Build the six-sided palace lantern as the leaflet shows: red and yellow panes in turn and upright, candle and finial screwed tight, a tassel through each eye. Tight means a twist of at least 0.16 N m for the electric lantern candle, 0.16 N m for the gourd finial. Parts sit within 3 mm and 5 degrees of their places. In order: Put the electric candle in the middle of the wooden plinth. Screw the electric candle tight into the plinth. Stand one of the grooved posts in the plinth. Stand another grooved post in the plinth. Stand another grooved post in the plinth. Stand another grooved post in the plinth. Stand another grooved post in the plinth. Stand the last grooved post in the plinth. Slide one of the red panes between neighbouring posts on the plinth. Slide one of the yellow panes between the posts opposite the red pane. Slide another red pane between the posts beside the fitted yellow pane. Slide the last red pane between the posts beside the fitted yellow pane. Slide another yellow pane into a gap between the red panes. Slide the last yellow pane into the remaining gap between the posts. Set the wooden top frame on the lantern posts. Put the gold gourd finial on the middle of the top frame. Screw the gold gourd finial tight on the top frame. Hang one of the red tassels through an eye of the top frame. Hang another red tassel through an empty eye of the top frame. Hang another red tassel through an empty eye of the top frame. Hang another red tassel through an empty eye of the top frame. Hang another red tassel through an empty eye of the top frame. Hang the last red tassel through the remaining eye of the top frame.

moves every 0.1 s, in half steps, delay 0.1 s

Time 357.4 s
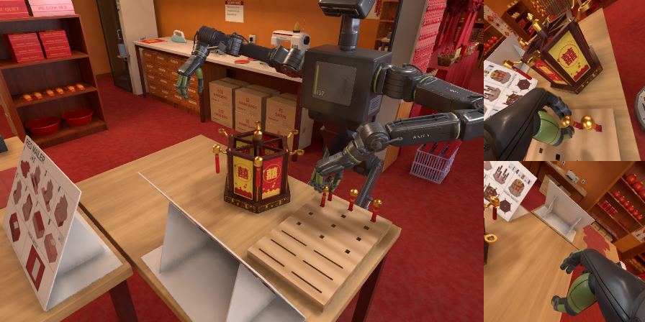C530 R455593534500600499431499428052t515513624i524580625m506581625r490541566l478539560e494563623 L567640440499600500598501479017t515471625i524439626m507439626r490460566l479461560e664576429

L504498501t502480493i498509496m499508495r500500497
L504490501t502480492i498510496l501500497
L502466500t502479493i498512496m500510496r500500497
L502440500r500500497l501499497
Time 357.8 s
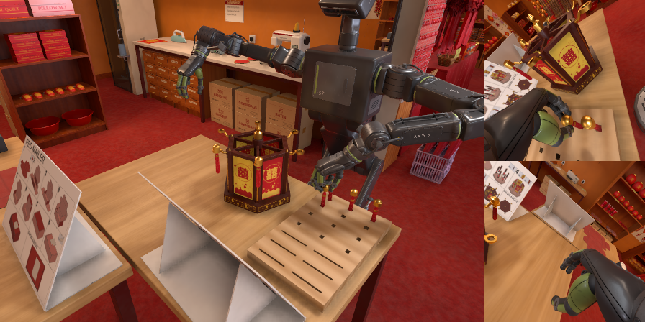C530 R455593534500600499431500428052t515513624i524580625m506581625r490541566l478539560e494563623 L568637440499600500598501479015t515469624i524439625m506440625r490460563l479461557e665575429

L502416500r500500497
L500400500r500500497l500500498
L491388504r500500497l500500498e490462498
L479384512e473452495
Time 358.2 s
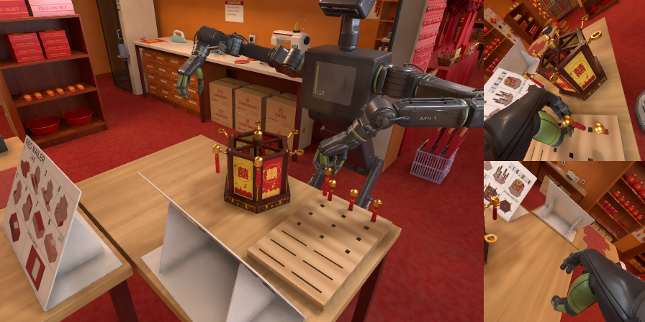C530 R455593534500600499431499428052t515513624i524580625m506581625r490541566l478539560e494563623 L567617441499600500598501479015t515469624i524439626m506440625r490460559l479460554e665569429

L466384518
L461390523502500500500r500499498l500499498
L454394528
L454412528502500502500
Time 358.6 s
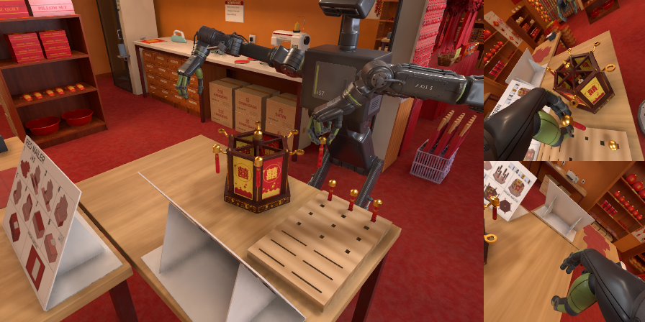C530 R455593534500600499431500428052t515513624i524580625m506581625r490541566l478539560e494563623 L558593446498600501598502478015t515469624i524439626m506440625r490459557l479459552e655559428

L454440528502500502500r499499499l500499499e447464498
L458470524502500502500e453476499
L467494520e465488499
L479508512502500502500r500498500e478498500
